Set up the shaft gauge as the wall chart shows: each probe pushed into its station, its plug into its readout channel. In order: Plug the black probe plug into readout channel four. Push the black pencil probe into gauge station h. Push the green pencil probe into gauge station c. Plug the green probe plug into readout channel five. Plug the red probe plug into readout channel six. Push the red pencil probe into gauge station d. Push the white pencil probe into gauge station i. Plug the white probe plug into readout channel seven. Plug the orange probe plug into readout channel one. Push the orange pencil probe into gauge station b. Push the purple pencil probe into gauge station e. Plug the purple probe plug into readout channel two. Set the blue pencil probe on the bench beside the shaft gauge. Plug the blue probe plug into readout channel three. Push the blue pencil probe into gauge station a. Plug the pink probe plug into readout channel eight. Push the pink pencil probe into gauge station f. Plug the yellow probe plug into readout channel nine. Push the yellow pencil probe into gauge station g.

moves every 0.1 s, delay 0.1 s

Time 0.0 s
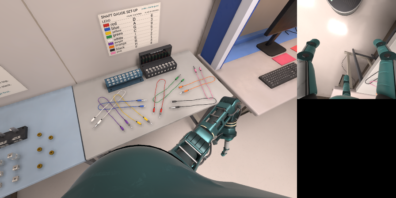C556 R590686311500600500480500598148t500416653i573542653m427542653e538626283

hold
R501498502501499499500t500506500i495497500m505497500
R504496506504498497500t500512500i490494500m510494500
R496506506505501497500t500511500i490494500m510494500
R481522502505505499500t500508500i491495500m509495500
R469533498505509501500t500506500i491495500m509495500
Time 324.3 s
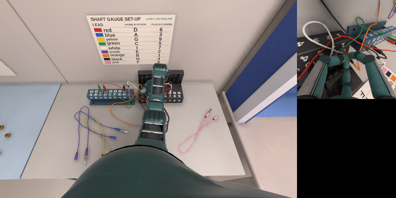C556 R491674382443576531433435537003t500497646i512507651m489506652e504622305

R499505500
hold
R500505500
R500506500
hold
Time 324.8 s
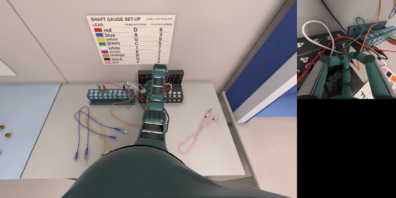C556 R491675382443576532433435536003t500497646i512507651m489506652e504622305

hold
R499502500t500501500
R499500500499500499500t500497502i488493493m512493493
R499499500497500495500t500489504i497499498m502499498
R498499501495500492500t500483505i505503500m495503500
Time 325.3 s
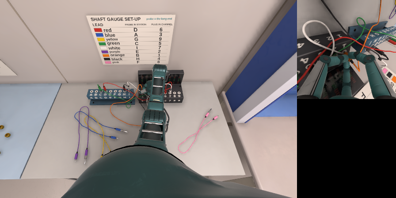C556 R491675382444577531432436537004t500496647i512507652m489507652e503621306

R497499501494500490500t500486504i506504501m493504501
R497498502494500489500i506504501m493504501
R496498502495500489500t500496501i503502501m496502501
R496498502495500490500t500497501m499500500
R496498502494500490500t500499500
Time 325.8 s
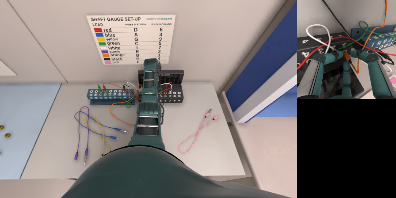C556 R490675382460589522422454543026t500479652i518511652m481511652e497614312

R495498503494500490500
hold
R499500501499500498500
hold
hold
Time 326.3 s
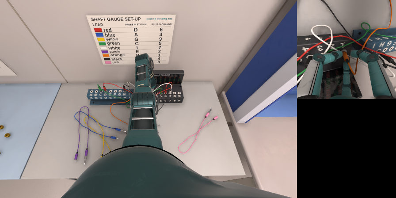C557 R489675383470594516418466545026t500479652i519511653m481511652e494608316

hold
hold
hold
Rt500504500i495497500m504498500
hold
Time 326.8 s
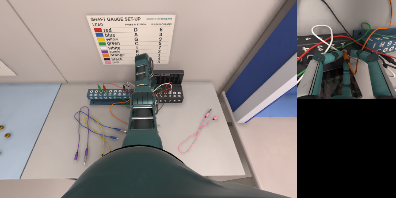C557 R489675383470594516418466545024t500480652i518510653m482510652e494608316

Rt500504500i495497500m504498500
Rt500504500i495497500m504497500
Rt500504500i495497500m504498500
Rt500504500i495497500m504497500
Rt500499500i499499499m505497500
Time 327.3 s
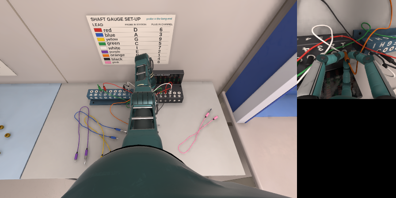C556 R489674383470594516418466545011t500485653i511507654m488507653e494608316

Rt500501499i497498498m502499499
Rt500513493i483490489m515491490
Rt500524487i471483478m526485479
hold
hold
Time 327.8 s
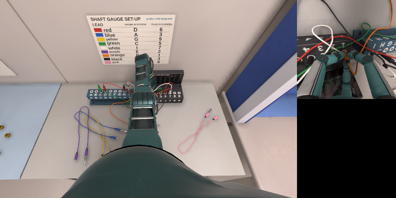C557 R489675383470594516418466545007t500487652i509505652m490506652e494608316

Rt500524485i470482475m528484477
Rt500521487i474484479m524486481
Rt500521488i474484480
Rt500524486i471482476m528484478
Rt500527483i468481472m531482474
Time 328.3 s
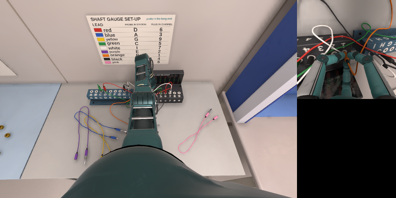C556 R489675383470594516418466545007t500487652i509505652m490506651e494608316

R499501500t500529480i465479467m533480469
R499505499
R498508499t500529481i465479468
R498512499i465479468m533481470
R498515499
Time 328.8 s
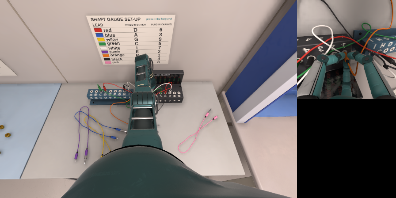C556 R489676384470594517418466545006t500487651i509505652m491505651e494608317

R498518499
R498518499
hold
R499515500
hold
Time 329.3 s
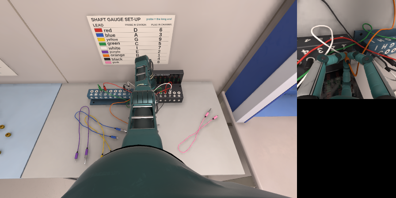C556 R489677385470594517417466545006t500488651i509505652m491505651e494607319

hold
hold
R498512499
R498508499
R498505499
R499502500
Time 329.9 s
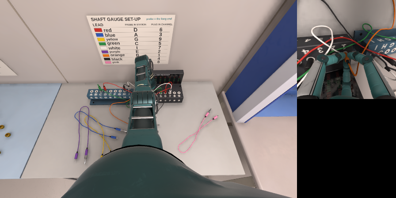C556 R489676383470594517418466545006t500488651i509505652m491505651e494608317

R499501499
R499500499
R499500500
R499499500t500526483i466481470m531482472
Rt500521487i471483477m526485479
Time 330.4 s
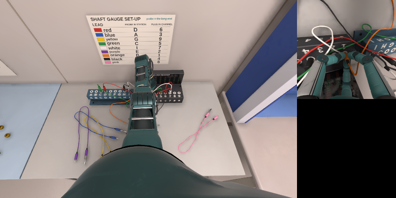C557 R489676383471594516417466545006t500487651i509505652m491505651e494608316

Rt500524485i468482473m529483475
Rt500527483i466480469m532481472
Rt500524485i468482473m529483475
Rt500528481i464479466m533481469
hold
Ri464479467
hold
R499499500
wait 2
Rt500515492i480488486m519489487
R500500500t500501500i499500500m501500500
Rt500499500i501500500m499500500
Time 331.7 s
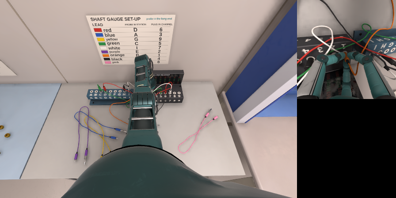C557 R489676383470594516417466545007t500487651i510505652m490506651e494608316

Rt500499500i501500500m499501500
Rt500498499i501500499m499500499
Rt500498499i501501499m499501499
R500499500t500494500i507504499m494503500
R501496499t500494501
R502489498t500496501
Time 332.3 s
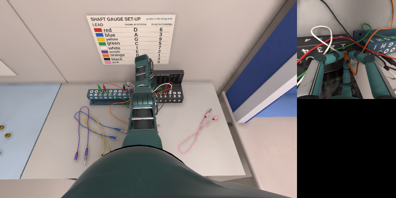C557 R489676383470594516418466545016t500482651i513508652m487508651e494608316

R504483498t500500501
R504480498
R504480498
R503485498
R502492499
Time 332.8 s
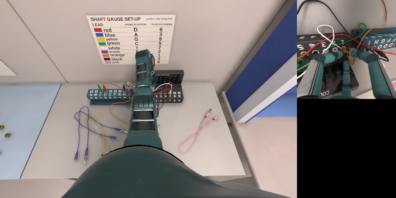C556 R491666382470594517418466545025t500479652i518511652m482510652e495610314

R501497499
hold
hold
R500500500
hold
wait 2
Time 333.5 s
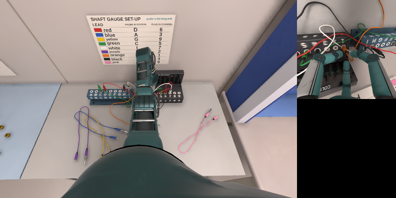C556 R491665381470594516418466545025t500479652i518511652m482510652e495610314

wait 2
R500505500
R499510501
R499513501
R498512501
R497512501
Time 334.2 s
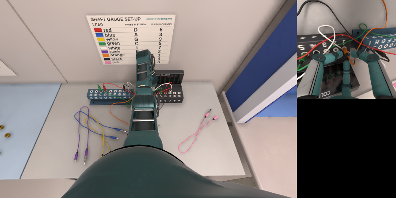C557 R491670382470594516418466545025t500479652i518511652m482510652e495610314

R497512502
R496512503
R496511503
R497507502
hold
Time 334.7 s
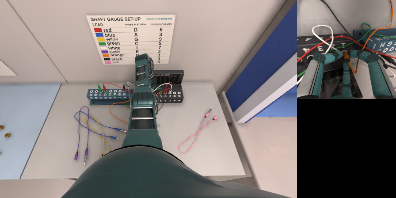C557 R489675383470594516418466545025t500479652i518511652m482510652e494608316

hold
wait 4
Rt500504500i497498500m503498500
hold
Rt500505500i496498500m504498500
Rt500505500i496498500m504498500
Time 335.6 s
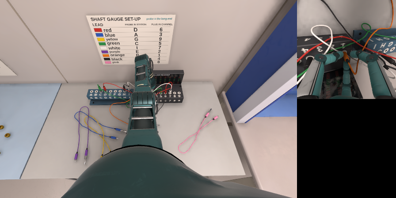C557 R489675383470594516418466545020t500482652i517510652m484509652e494608316

Rt500499500i496498500m504498500
Rt500499500i496498500m504498500
Ri496498500m504498500
Ri496498500m504498500
Rt500506497i494496496m506496496
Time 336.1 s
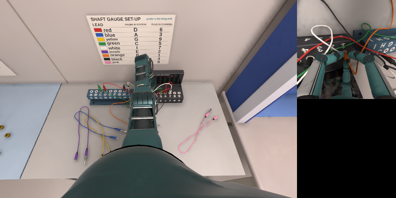C556 R489675383470594516418466545011t500483653i511507653m489506653e494608316

Rt500518491i480488486m520488486
Rt500528483i469482473m531482472
Rt500529481i467481469m534480468
Rm533481469
Ri467481470
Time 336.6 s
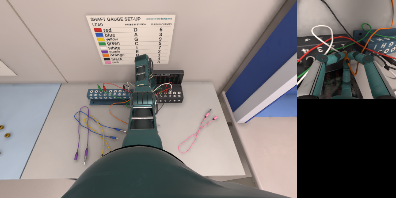C557 R489676383470594516417466545006t500486651i509505651m491505651e494608316

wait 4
R499498500
hold
hold
R499496500
R499494500
R499491500
R499489500
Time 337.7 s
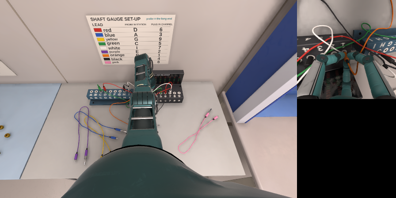C557 R489674383471594516417466545006t500486651i509505651m491505651e493608316

R499489500
R500489499
R501489499
R501489500
R501490500
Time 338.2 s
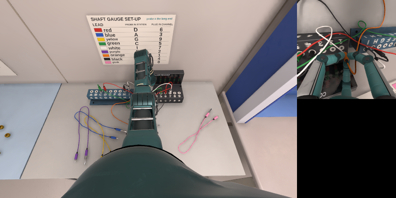C557 R489667383470594516418466545006t500486651i509505651m492505651e494608315

R500491500
R500494500
R500497500
R500499500
hold
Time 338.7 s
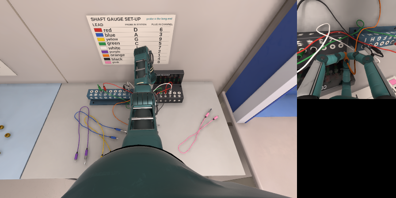C557 R489665383470594516418466545006t500486651i509505651m492505651e494608316

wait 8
R500501500
hold
hold
hold
R500499500
Re500506500
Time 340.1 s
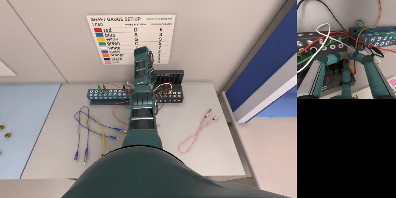C557 R489665383470594516418466545006t500486651i509505651m492505651e494608316

Re500510500
Re500512501
Re500510501
R500500500
Re500504500
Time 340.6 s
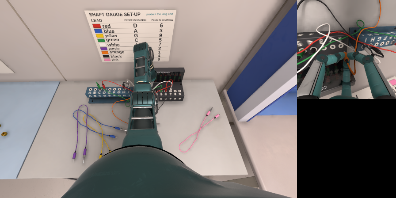C557 R489659383470594516418466545006t500486651i509505651m492505651e494607316

hold
hold
hold
hold
R500500502496500496500
R499501503493499492500
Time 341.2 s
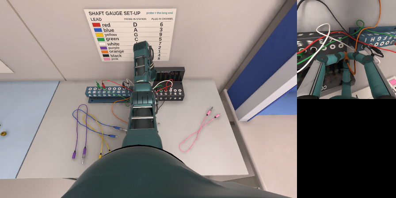C556 R489658383471594516417467546006t500486651i509505651m492505651e493605318

R498503501496500493500
R499508499501501497500
R500510498
R501510498
R501509499
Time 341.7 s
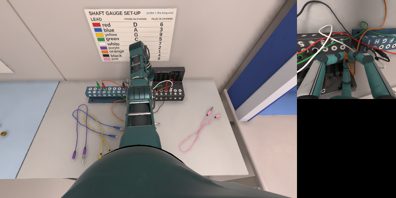C557 R489661383478597512415475547006t500486651i509505651m492505651e491603319

R500510500
hold
R499502500
hold
hold
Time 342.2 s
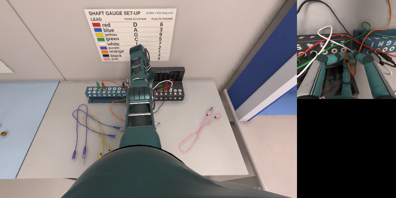C557 R489665383478597512415475547006t500486651i509505651m492505651e491603318

hold
hold
hold
Ri468481471m532481471
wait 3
R501501500
hold
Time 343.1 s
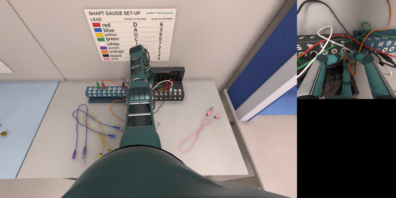C556 R488665383478597512415475547006t500486651i509505651m492505651e491603318

R500502500
R500503500
R500503500
R500503500
R500503500
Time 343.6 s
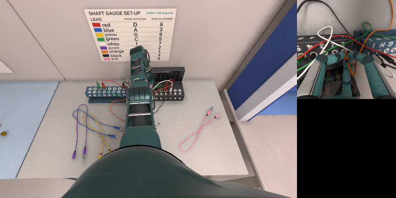C556 R489667383478597512415475547006t500486651i509505651m492505651e491603319

R500502500
R500501500
hold
hold
R500504500
R500507500
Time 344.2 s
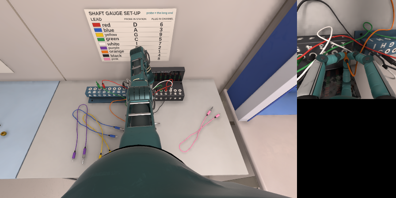C556 R489668383478597512415475547006t500486651i509505651m492505651e491603319

R500509499
R500511499500500500500
R500511500
R500513499
R500516499
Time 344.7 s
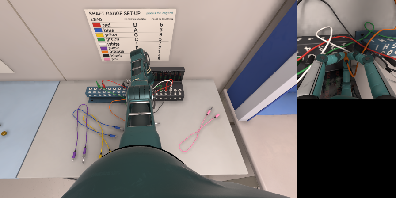C556 R489670384478597513415474547006t500486651i509505650m491505651e491602320

R500518499
hold
R500514499
hold
hold
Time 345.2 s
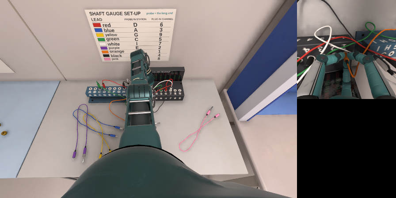C556 R489671385478597514415474547006t500487651i509505650m491505651e491601321

R500511499
R500507499
R500505499
R500502499
R500501499
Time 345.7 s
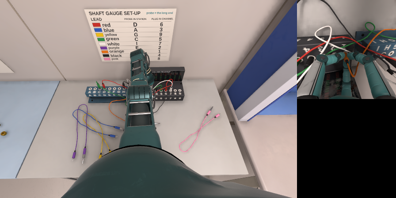C556 R489670383478597513415475547006t500486651i509505650m491505651e491603319

R500500499
R500499499
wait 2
Rt500525484i471483475m530483474
R500500500t500513493i484491489m516491488
Rt500499499i502501499m498501499
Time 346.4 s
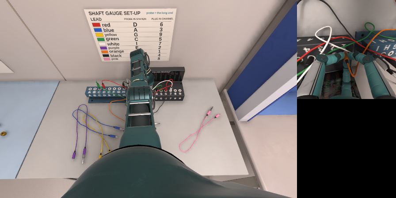C557 R489670383478597512415475547006t500486651i509505651m491505651e491603319

Rt500493502i509505502m491505502
Rt500493501i510506502m490506502
Rt500494502
R500498500t500498501i503502501m497502501
R501496499t500501500
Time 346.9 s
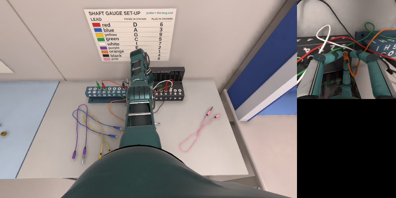C557 R489670383478597512415475547027t500478653i519511652m481511653e491603319

R502490499i499499500
R503484498
R504480498
R504480498
R503485498
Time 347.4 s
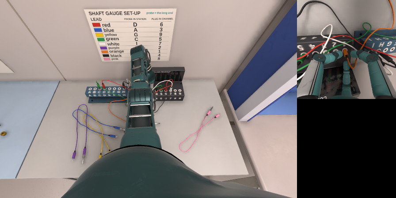C556 R490662382478597513415475547025t500479653i518510652m481511653e492605318

R502492499
R501497500
hold
hold
hold
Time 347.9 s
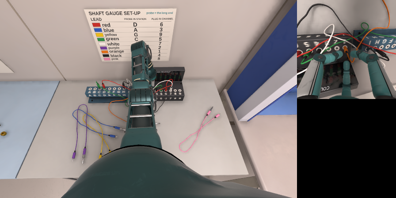C556 R491659382478597512415475547025t500479653i518510652m481511653e492605318

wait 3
R501494505503498499500t500497500i502501500m499501500
R501490509505496498500
R503491505503492495500t500498500i502501500
R504494499500489492500
R505497493498487490500
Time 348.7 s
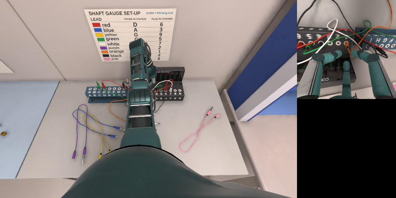C556 R492656384482597515410478538029t500477653i520511652m480511653e491605317

R506498489496487489500
R507499486494488488500
R507498486493488487500
R508498485493488487500
R508497485492489487500
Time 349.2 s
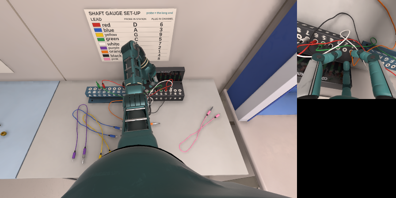C557 R497654377504600502401503514029t500477653i520512652m480511653e486610314

R508495484491490487500
R509494483491491487500
R509493482491491486500
R510491482490492486500
R510489481490493486500
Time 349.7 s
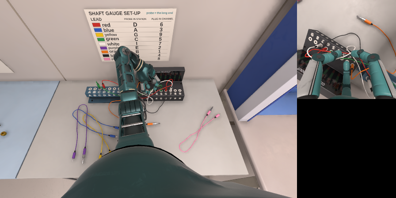C556 R502650367529595488404529494029t500477653i520512652m480511653e482615310

R511488480490494486500
R512487478489495485500
R515486476489496485500
R523488474493499486500
R532492473498503488500
